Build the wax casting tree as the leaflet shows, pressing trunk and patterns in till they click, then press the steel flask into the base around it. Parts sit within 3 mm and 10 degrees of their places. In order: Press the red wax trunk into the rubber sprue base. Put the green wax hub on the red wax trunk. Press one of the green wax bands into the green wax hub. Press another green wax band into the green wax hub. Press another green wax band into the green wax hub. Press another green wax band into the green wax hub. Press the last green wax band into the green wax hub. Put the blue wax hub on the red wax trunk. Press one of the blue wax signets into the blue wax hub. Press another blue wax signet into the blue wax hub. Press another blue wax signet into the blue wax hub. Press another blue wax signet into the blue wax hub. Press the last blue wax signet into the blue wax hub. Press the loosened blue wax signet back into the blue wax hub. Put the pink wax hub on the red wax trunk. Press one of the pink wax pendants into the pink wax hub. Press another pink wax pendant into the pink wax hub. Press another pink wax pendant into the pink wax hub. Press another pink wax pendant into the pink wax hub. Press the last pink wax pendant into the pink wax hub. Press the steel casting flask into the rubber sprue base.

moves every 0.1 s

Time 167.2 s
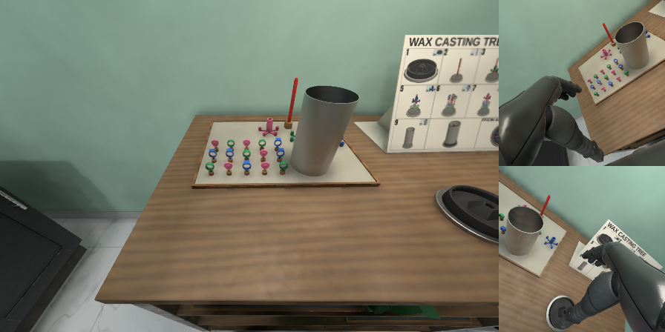C542 R585497293500600500500500600096t515488623i521606624m504606625r487607622l472604602e619511236 L488495267500600500500500400096t515512623i521394624m504394625r487393622l472396602e420486243 E500520

R499500499 L499500499
R499497498 L499497498
R499491496501500500500e498493501 L499492496501500500500e500495501
R499483494e498486499 L499485494e499487499
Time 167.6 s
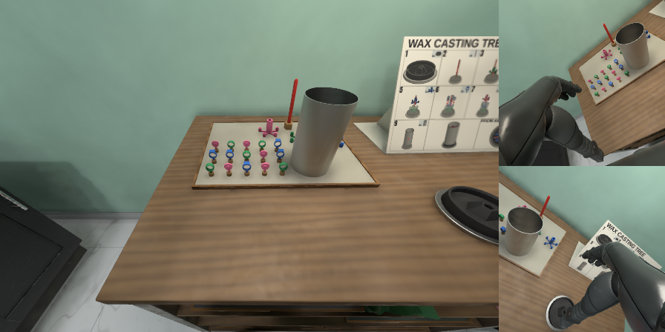C542 R585496294500600500500500600096t515488623i521606624m504606625r487607622l472604602e619512237 L488495268500600500500500400096t515512623i521394624m504394625r487393622l472396602e420487243 E500520

R499476493e498479499 L499478493e499480499
R499473495501500500500e496476501 L499474495e500479501
R499471498e493474503 L499471498501500500500e503479503
R499472500e493474502 L499472500e503480503
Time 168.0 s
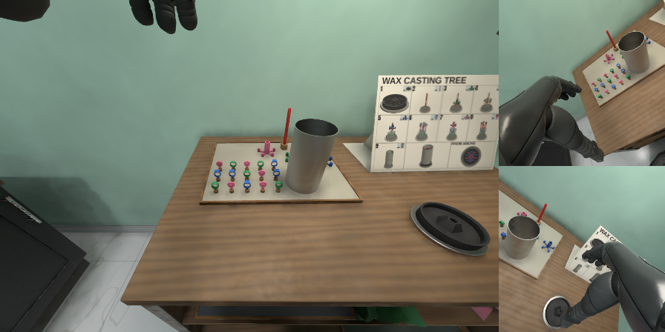C538 R585499300500600502500498600096t515488623i521606624m504606625r487607622l472604602e618515244 L488498274500600501500501400096t515512623i521394624m504394625r487393622l472396602e421490249 E500520

R499475500e495475500 L499475499e502480502
R499477499e496476499 L499477499e501480501
R499478498e497477499 L500479499e500481501
R498478499e496477499 L500478499e500481502
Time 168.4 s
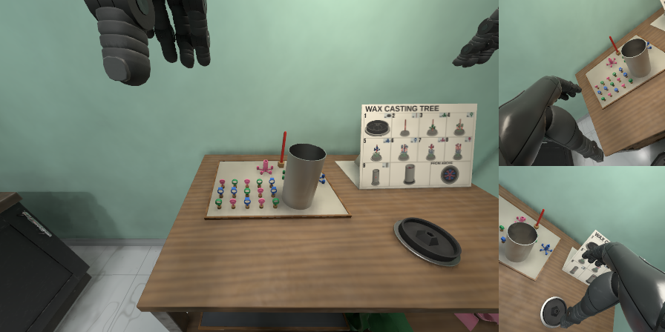C533 R585504310500600501500499600096t515488623i521606624m504606625r487607622l472604602e617520252 L488503284500600502500502400096t515512623i521394624m504394625r487393622l472396602e421496258 E500520

R499478500e496476499 L499478499e501481502
R499477500e496476499 L499478499e501482501
R499477499e495476499 L499478500e501482501
R499478499e495477500 L499478500e501482501
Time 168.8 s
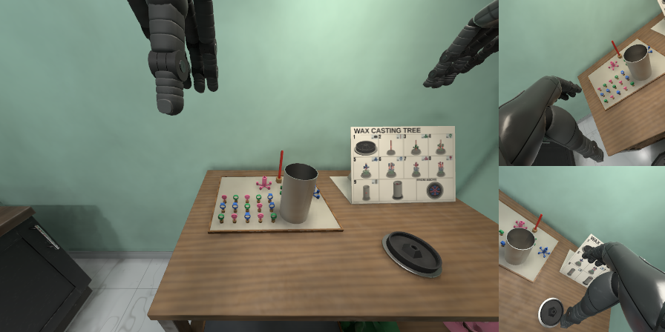C530 R585508318500600501500499600096t515488623i521606624m504606625r487607622l472604602e616523258 L488506292500600501500501400096t515512623i521394624m504394625r487393622l472396602e421501264 E500520

R499478500e495477500 L499477500e502482501
R499479500500500500500e495477500 L499479500499500500500e502483502
R499480500e495478501 L499480500e501484502
R499480501e494478502 L499480501e501483502
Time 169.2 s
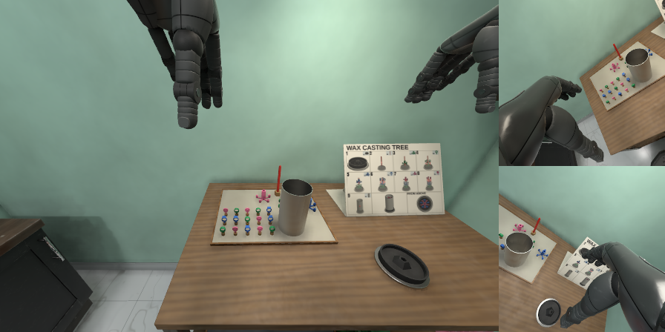C527 R585511325500600501500499600096t515488623i521606624m504606625r487607622l472604602e615526263 L488509299499600500500500400096t515512623i521394624m504394625r487393622l472396602e422504270 E500520

R498480501500500500500e494478502 L499479501e501483501
R498482500e495480502 L499482500e500485502
R499488500499500500500e498485502 L499488500e498487503
R499494501 L499495501
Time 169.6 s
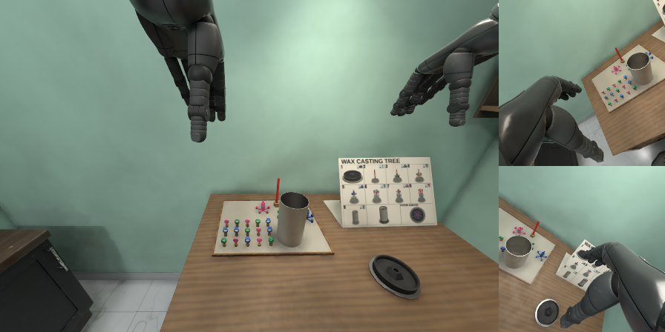C525 R585515331500600500500500600096t515488623i521606624m504606625r487607622l472604602e614528268 L488513305499600501500501400096t515512623i521394624m504394625r487393622l472396602e422507275 E500520

L499499501499500500500
R499501500
hold
R499498497
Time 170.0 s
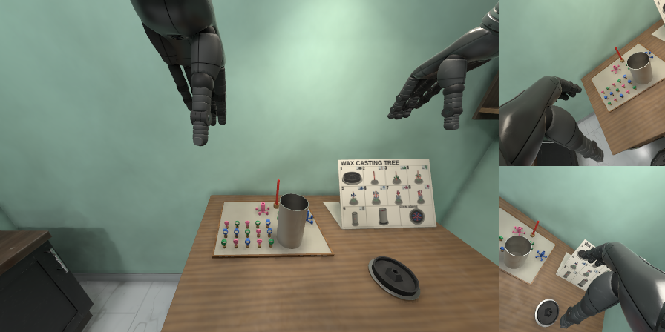C525 R585516332500600500500500600096t515488623i521606624m504606625r487607622l472604602e614528267 L488514305499600499500499400096t515512623i521394624m504394625r487393622l472396602e422507275 E500520

hold
B500500502
B499500511
B497499526
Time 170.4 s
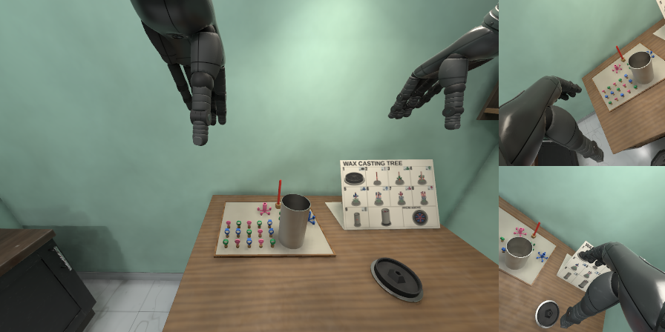C525 R585515332500600500500500600096t515488623i521606624m504606625r487607622l472604602e615528266 L488514305499600499500499400096t515512623i521394624m504394625r487393622l472396602e422507276 E500520

B494498542
B492497555
B492497565
B491496571
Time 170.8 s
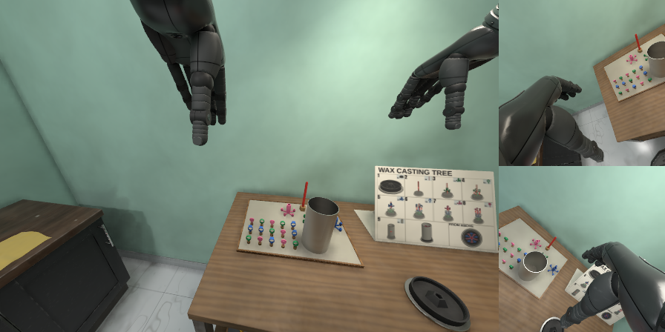C525 R585515331500600500500500600096t515488623i521606624m504606625r487607622l472604602e616528265 L488514305499600500500500400096t515512623i521394624m504394625r487393622l472396602e423507278 E500520

B491496571
B491497569
B493497560
B494498548
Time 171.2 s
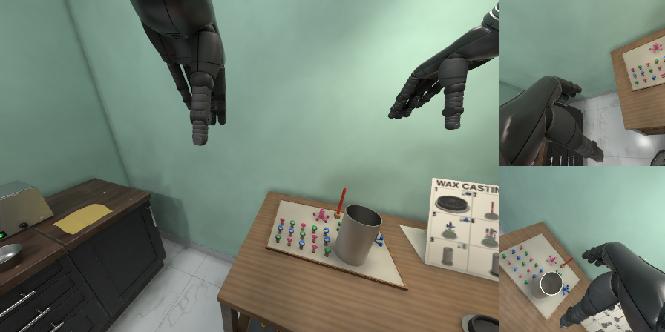C525 R585515332500600500500500600096t515488623i521606624m504606625r487607622l472604602e615528266 L488514305500600500500500400096t515512623i521394624m504394625r487393622l472396602e423507277 E500520

B496498534
B498499518
hold
hold
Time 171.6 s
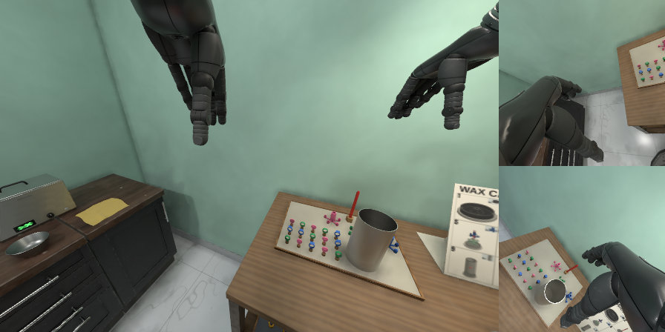C525 R585515332500600500500500600096t515488623i521606624m504606625r487607622l472604602e614528268 L488514305499600500500500400096t515512623i521394624m504394625r487393622l472396602e421507276 E500520

hold
hold
hold
hold
hold
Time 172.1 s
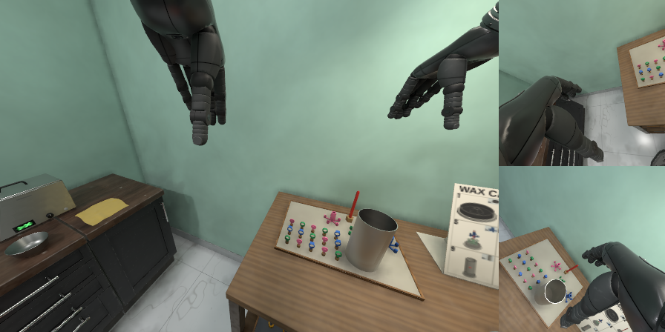C525 R585515332500600500500500600096t515488623i521606624m504606625r487607622l472604602e614528268 L488514306499600500500500400096t515512623i521394624m504394625r487393622l472396602e421507276 E500520

E496501
E478508
E447518
E412530
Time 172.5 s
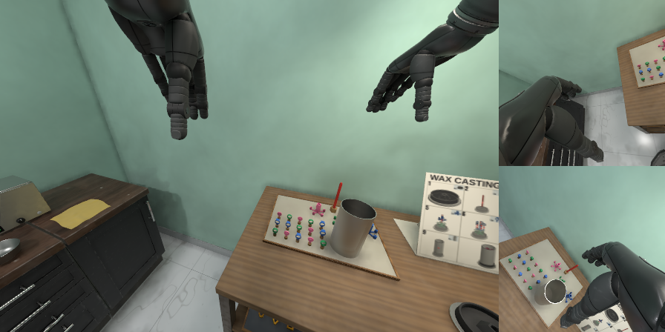C527 R572514341500600500488500599096t515488623i521606624m504606625r487607622l472604602e608527281 L479513303499600499512500401096t515512623i521394624m504394625r487393622l472396602e416506266 E493522

E384539
E370545
R499500498 E371544
E390538
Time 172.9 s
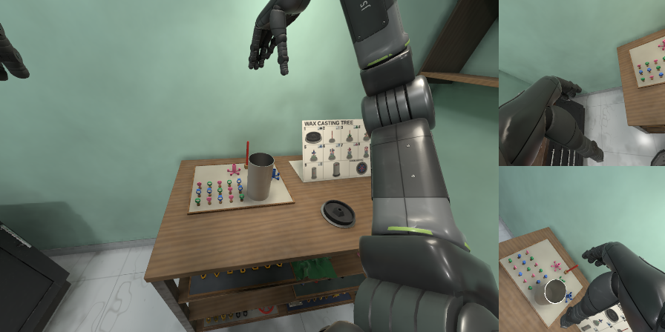C536 R504510361500600500440500580096t515488623i521606624m504606625r487607622l472604602e565523327 L442508282500600499560500420096t515512623i521394624m504394625r487393622l472396602e406502218 E463533

E422526
hold
hold
hold
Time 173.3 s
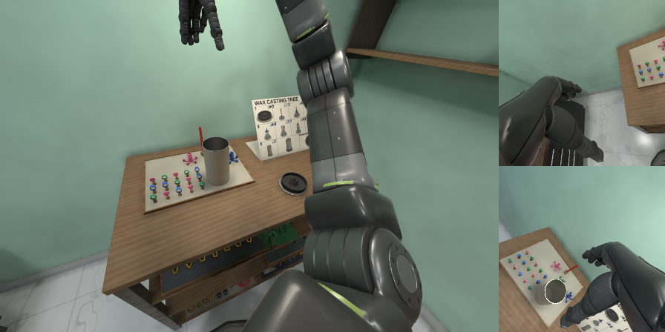C540 R476509359500600500425500566096t515488623i521606624m504606625r487607622l472604602e543521339 L431507270500600499575500434096t515512623i521394624m504394625r487393622l472396602e409500200 E451536

hold
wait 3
Rm500499500
Ri498500500m500485500r500492501l500499501
Ri496500500m500453485r500462496l502480507
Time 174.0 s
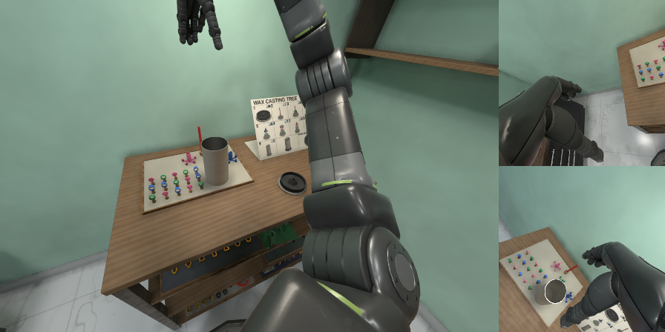C540 R475509359500600500425500566096t515488623i520606624m504595625r487600622l472603603e543521339 L431507269500600499575500434096t515512623i521394624m504394625r487393622l472396602e409500199 E451537

Ri495500500m501446465r502438471l505448498
Rm502460454r502448450l507438471
Ri498500500m502484466r503476452l505461452
Rl502488464
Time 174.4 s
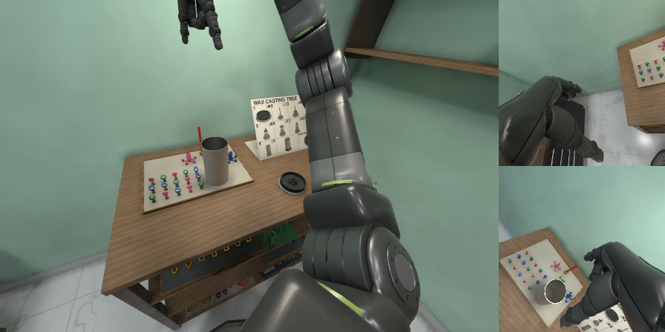C540 R475509359500600500425500566072t515488623i516605624m506544577r490540571l479538569e543521339 L431507269500600499575500434096t515512623i521394624m504394625r487393622l472396602e409500199 E451537

Rm501499495l500501484
Rr500500498
R500498498t500505501i500495501l500501497
R500496498t500511502i500489502
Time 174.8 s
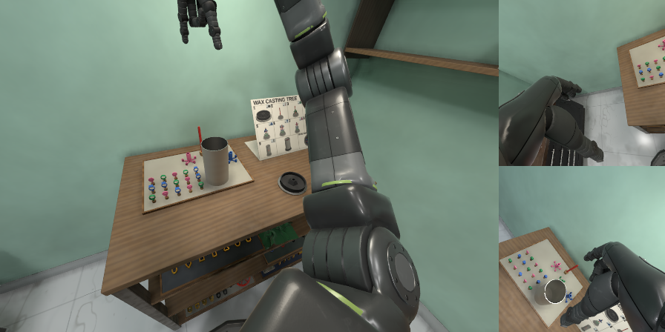C540 R475508359500600500425500566067t515491624i515602625m507544575r490540567l478539560e543521339 L431507269500600499575500434096t515512623i521394624m504394625r487393622l472396602e409500199 E451537

R500496498t500512501i500488501e497495498
Rt500512500i500487500
R501499498t500510500i500489500
Rt500511500i500488500
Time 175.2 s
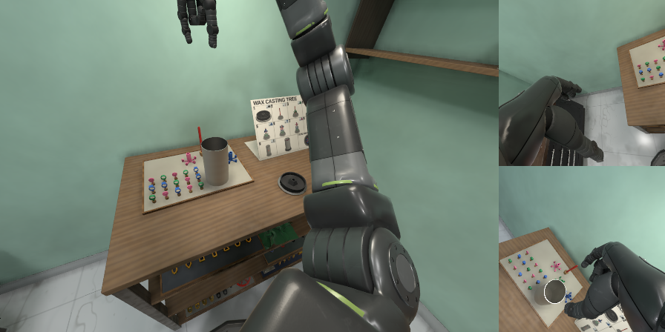C540 R475508359500600500425500566043t515506625i515585625m507544575r490540566l478539560e543520338 L431507269500600499575500434096t515512623i521394624m504394625r487393622l472396602e409500199 E451537

Rt500512500i500488500
Rt500510500i500495500
Rt500508500i500495500
R500499496t500505499i500491499m500500499r500500499
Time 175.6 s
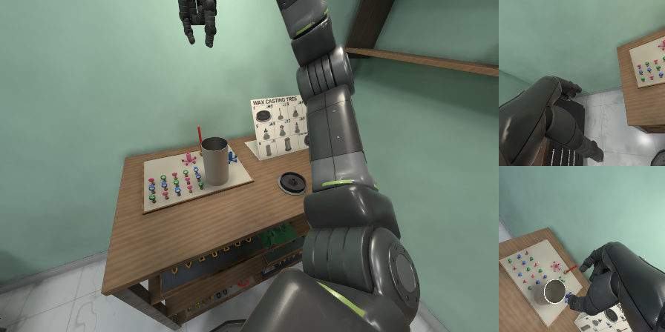C540 R475508359500600500425500566027t515518625i515576625m507544575r490540566l478539560e543520338 L431507269500600499575500434096t515512623i521394624m504394625r487393622l472396602e409500199 E451537

R500499495t500500499i500497500
Rt500505499i500494499
Rt500500501i500503500
hold
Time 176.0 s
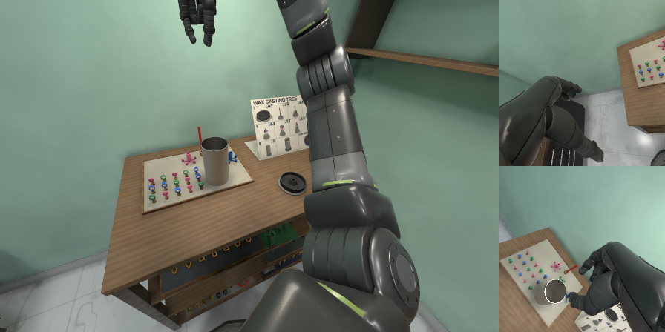C540 R475507359500600500425500566021t515521624i515571625m507544574r490540566l478539560e543520338 L431507269500600499575500434096t515512623i521394624m504394625r487393622l472396602e409500199 E451537

hold
hold
R500500497
R498500496498501501500
R496501494497501503500
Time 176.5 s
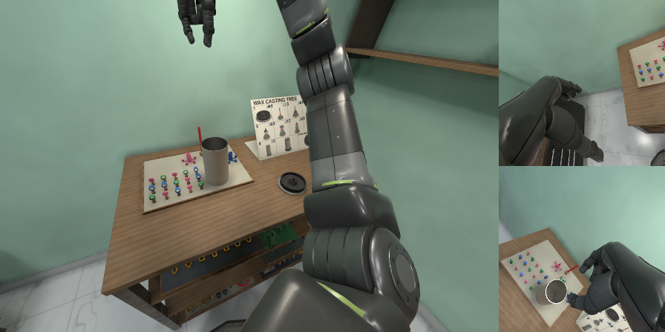C540 R475508358500600499425500566025t515519625i515574625m507544574r490540566l478539560e543520338 L431507269500600499575500434096t515512623i521394624m504394625r487393622l472396602e409500199 E451537

R494501493495502504500e498500500
R493501491494502505500
R491500489492504507500e501498499
R489501487490504508500
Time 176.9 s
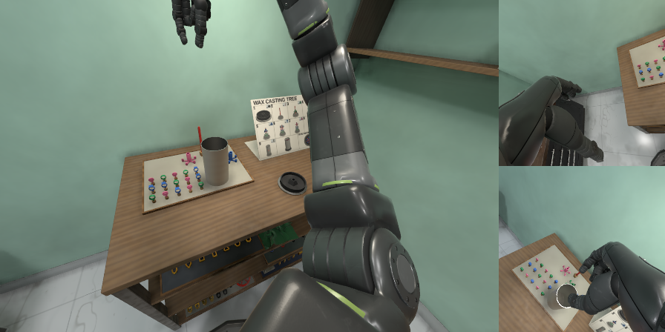C540 R471508355491599489428501569025t515519625i515574625m507544574r490540566l478539560e544520338 L431507269500600499575500434096t515512623i521394624m504394625r487393622l472396602e409500199 E451537

R488501485487505508500e500500500
R487501483485505509500e499501501
R486499481483506509500e500500500
R485499479480507510500e501501500
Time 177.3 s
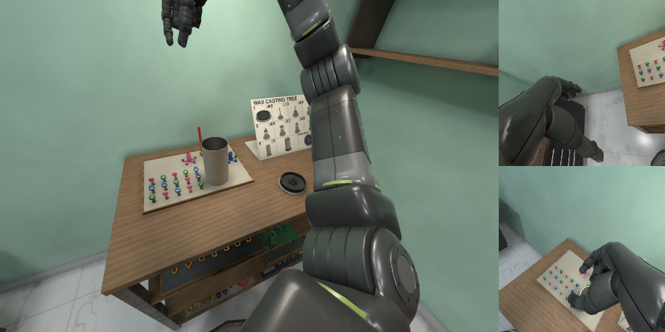C540 R465508348478593470433508574025t515519625i515574625m507544574r490540566l478539560e545520338 L431507269500600499575500434096t515512623i521394624m504394625r487393622l472396602e409500199 E451537

R485497478477508510500e502500500
R485496477475509510500e503501500
R485494475472510509500e502501500
R485493474468511508500e501503501 L500501498
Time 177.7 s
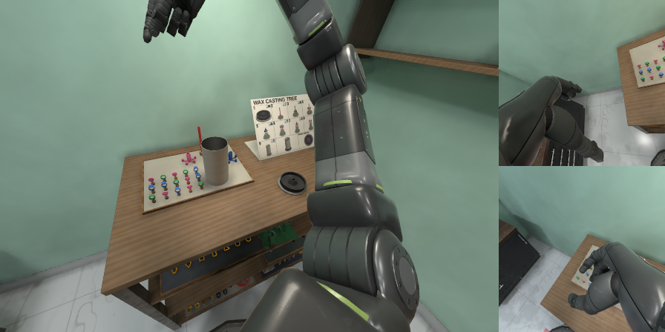C540 R459506340464577448439523576025t515519625i515574625m507544574r490540566l478539560e548520338 L431507269500600499575500434096t515512623i521394624m504394625r487393622l472396602e409500199 E451537

R486490475465512507500e501502501
R487488476462512506500e504501500
R489486478460513504500e504501500
R489484480456514502500e504502500
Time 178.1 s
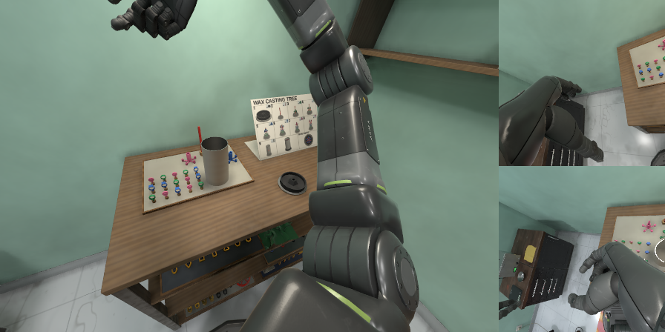C540 R453499329446535423449559563025t515519625i515574625m507544574r490540566l478539560e550520338 L431507269500600499575500434096t515512623i521394624m504394625r487393622l472396602e409500199 E451537

R490483482453514499500e504502500
R492482486451513497500e503503501
R493480490448513495500e504501500
R494480496445513493500e504503501
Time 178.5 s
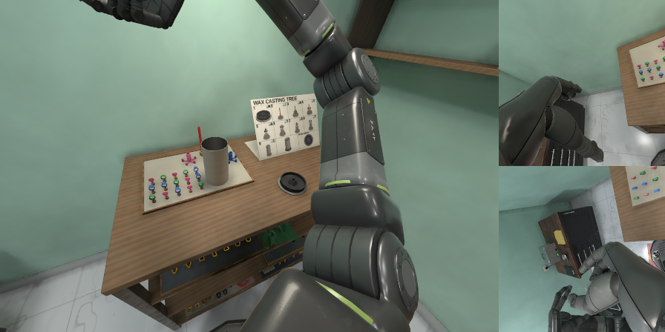C540 R449490325432485428461590518025t515519625i515574625m507544574r490540566l478539560e553521337 L431507269500600499575500434096t515512623i521394624m504394625r487393622l472396602e409500199 E451537

R495480500443512491500e504503501
R496481505440510488500e504504501
R496482510437508487500e503504501
R495483517433507487500e504504501
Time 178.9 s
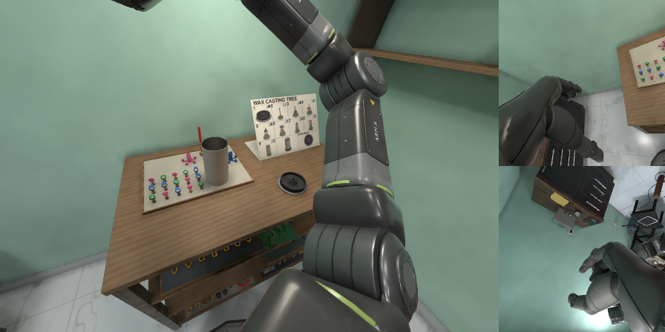C540 R446481329419452467473581448025t515519625i515574625m507544574r490540566l478539560e557522337 L431507269500600499575500434096t515512623i521394624m504394625r487393622l472396602e409500199 E451537

R495485525430506488500e504506502
R494488532430505491500e503507503
R493494541432505493500e502510504
R492503548434506495500e501510504
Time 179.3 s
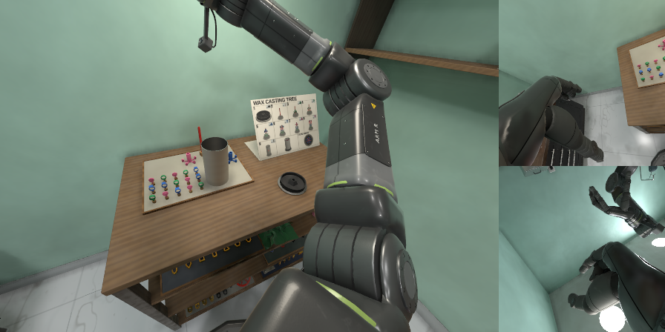C540 R443477346412456519474509404025t515519625i515574625m507544574r490540566l478539560e560525338 L431507269500600499575500434096t515512623i521394624m504394625r487393622l472396602e409501199 E451537

R492514554434508495500e501511504
R493528555435509494500e502511504
R495540554436509492500e502511504
R497551552438509491500e501511504
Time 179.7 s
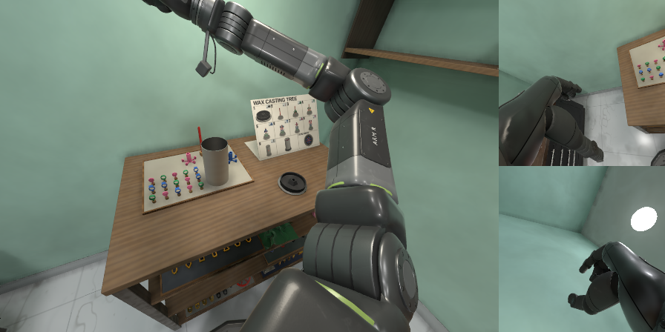C540 R441491369414499551461436434025t515519625i515574625m507544574r490540566l478539560e563529339 L431507269500600499575500434096t515512623i521394624m504394625r487393622l472396602e409500199 E451537

R501558551440512491500e500511504
R506560549445515490500e499508503
R512556546453517489500e497506503
R518548543461518488500e495504503
